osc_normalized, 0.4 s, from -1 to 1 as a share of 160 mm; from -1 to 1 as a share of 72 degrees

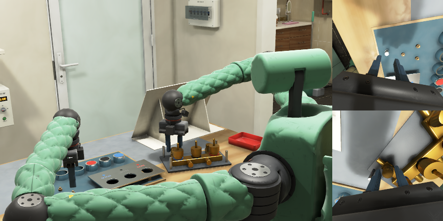R 620 -212 50, 0 0 -100, -98 -20 0, 38. L 709 271 88, 0 0 -100, 74 -68 0, 35. Camera -335 1214 737, 55 -79 -29, -83 -56 -3

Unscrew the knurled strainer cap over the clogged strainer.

[-0.001, -0.002, 0.001, -0.001, -0.003, -0.006, 1.00, 0.000, 0.000, 0.000, 0.000, 0.000, 0.000, 0.36]
